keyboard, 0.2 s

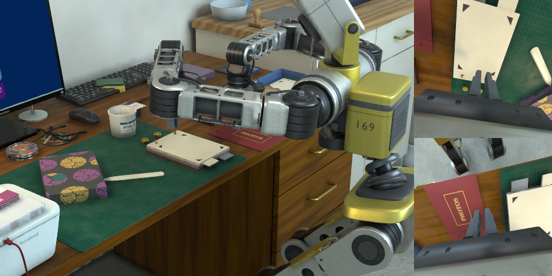R 81 777 1816, 0 100 0, -63 0 -78, 10. L -103 757 1776, 0 100 0, -64 0 -77, 10. Base. Camera 843, 0 41 91, 100 1 0

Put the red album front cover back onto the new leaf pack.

R> d23 w40 L> d40 f4 w13
